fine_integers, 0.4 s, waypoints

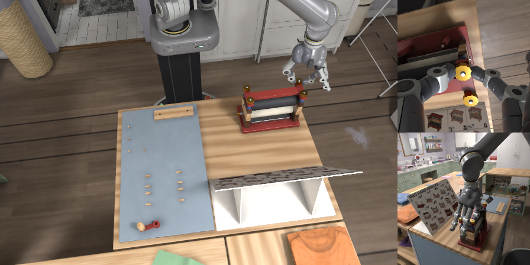R 424 442 194, 0 0 -100, 28 96 0, 20, tips 0 -24 175, 30 99 175, 0 19 177, -30 103 173. Base. Camera 1158 -5 1055, -54 4 -84, 13 99 -4
42359,44156,19365,-4396,-31098,37,1996,0,-2377,17500,3034,9910,17505,0,1949,17685,-3034,10328,17322,0,0,0

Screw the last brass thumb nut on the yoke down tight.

42355,44191,19356,-4430,-31098,46,1987,0,-2487,17501,3034,9875,17526,0,2068,17694,-3034,10427,17323,0,9,0
